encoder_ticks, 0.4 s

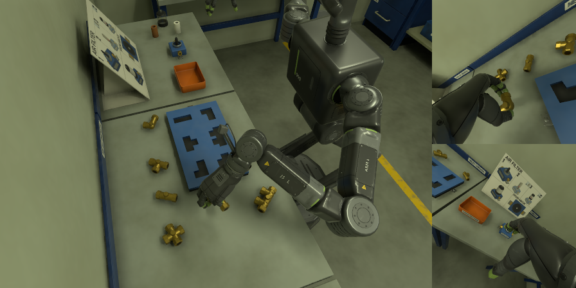R joints 95 119 -51 125 -73 84 -168, 254 -459 225, 0 0 -100, 100 0 0, 96, tips 15 -12 123, 21 106 124, 4 106 125, -13 107 122, -28 104 102. L joints 69 57 -50 114 49 -94 60, 514 296 79, 0 0 -100, -96 -29 0, 38, tips 15 -19 124, 24 -72 125, 6 -72 125, -10 -42 56, -22 -42 51. Torso joints 230. Camera 610 658 835, -17 -58 -80, -96 28 -1
3124,3397,1473,3475,1215,3004,137,96,15,-12,123,21,106,124,4,106,125,-13,107,122,-28,104,102,2828,2695,1476,3349,2606,982,2735,38,15,-19,124,24,-72,125,6,-72,125,-10,-42,56,-22,-42,51,230

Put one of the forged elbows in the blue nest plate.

3124,3398,1470,3476,1215,3002,137,96,15,-12,123,21,106,124,4,106,125,-13,107,122,-28,104,102,2880,2527,1408,3414,2565,853,2852,23,18,-50,115,22,-58,121,5,-57,120,-11,-42,56,-22,-42,51,231
